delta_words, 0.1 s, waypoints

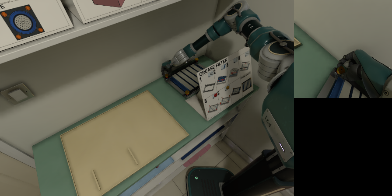R 90 740 843, 0 100 0, -66 0 75, 2, tips 1 34 125, 29 58 126, 7 45 69, -10 42 63, -21 40 56. Base. Camera 1649, -5 76 65, 100 7 0

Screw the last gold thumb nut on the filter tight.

R right 0 close 2t510506499i493493497m500500499r500500499l500500499 B500500500
